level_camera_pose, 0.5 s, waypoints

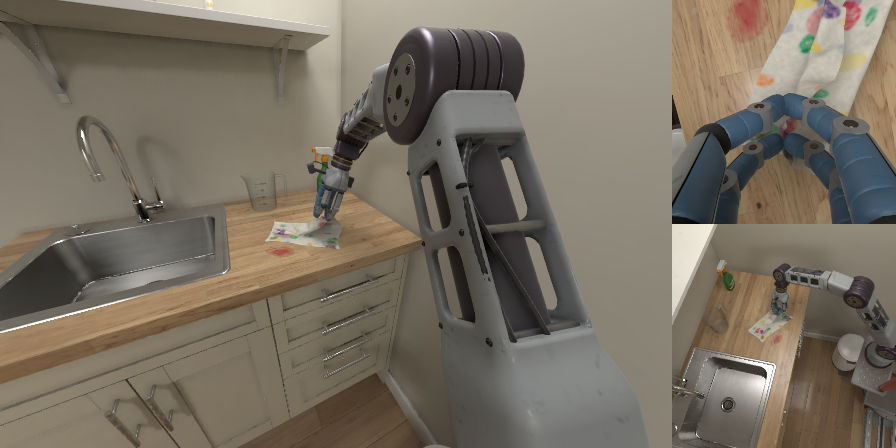R -41 295 625, -35 93 -10, -24 1 97, 0, tips 18 -4 147, 18 5 148, -18 7 147, -18 -8 148. Base. Head -14 28. Camera 1294, 0 47 88, 100 0 0
R490574406465593490476501597000t500500500i500500500m500500500r500500500 B500500500 E500500

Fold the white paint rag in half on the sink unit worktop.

R491580399469594486462501593000t500529481i500458467m500460471r500542470
